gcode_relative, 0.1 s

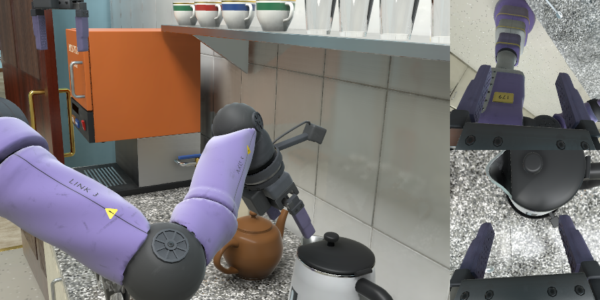R 302 -458 278, 39 -35 -85, -64 -77 3, 68. L 322 -67 521, 0 0 -100, 0 -100 0, 68. Camera -342 -566 568, 91 30 -27, 31 -95 1

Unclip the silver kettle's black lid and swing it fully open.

T1 G91 G1 X-1.8 Y-1.1 Z-2.7 A-0.6 B-1.2 C-1.5 S68.0
